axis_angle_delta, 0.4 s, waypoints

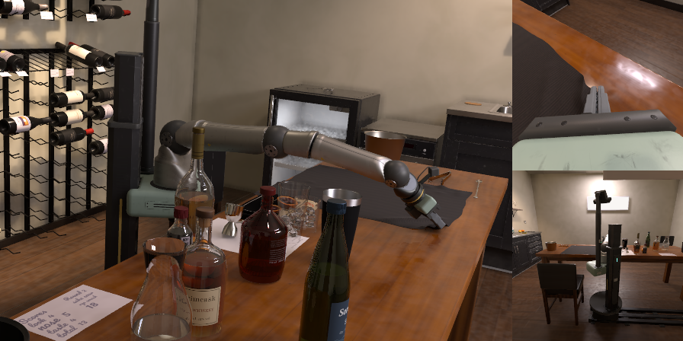R 815 -379 787, 73 15 -67, 20 -98 0, 2. Base. Camera 69 -2072 1331, 11 97 -24, 99 -10 8

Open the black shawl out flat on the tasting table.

position: -0.3 0.2 0.9; rotation: -0.05 -0.44 -0.89 0.1; gripper: 0.0
base: 0.0 0.0 0.0
